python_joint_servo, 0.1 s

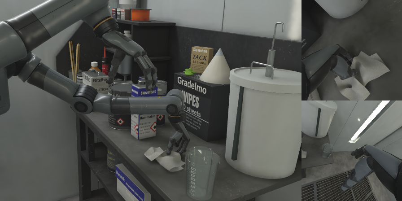R joints 95 37 -51 78 -117 96 -126, 595 38 401, 0 0 -100, 100 0 0, 96, tips 17 -13 122, 29 106 123, 6 107 125, -18 107 121. L joints 46 26 1 47 18 -90 39, 654 401 27, -36 -35 -87, -62 -61 50, 18, tips 17 -30 124, 25 -64 124, 6 -64 124, -13 -41 67. Torso joints 826. Camera 857 -715 598, -25 92 -30, 96 27 3
right.servo_j([1.663, 0.647, -0.897, 1.355, -2.038, 1.672, -2.194])
right.gripper.move(0.096)
right.move_thumb(0.017, -0.013, 0.122)
right.move_index(0.029, 0.106, 0.123)
right.move_middle(0.006, 0.107, 0.125)
right.move_ring(-0.018, 0.107, 0.121)
left.servo_j([0.808, 0.447, 0.015, 0.816, 0.311, -1.566, 0.681])
left.gripper.move(0.018)
left.move_thumb(0.017, -0.030, 0.124)
left.move_index(0.025, -0.064, 0.124)
left.move_middle(0.006, -0.064, 0.124)
left.move_ring(-0.013, -0.041, 0.067)
torso.move(0.826)

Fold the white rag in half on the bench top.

right.servo_j([1.664, 0.649, -0.896, 1.358, -2.037, 1.673, -2.193])
left.servo_j([0.725, 0.440, 0.015, 0.999, 0.245, -1.577, 0.721])
left.gripper.move(0.021)
left.move_thumb(0.017, -0.028, 0.124)
left.move_index(0.025, -0.066, 0.124)
left.move_middle(0.006, -0.066, 0.124)
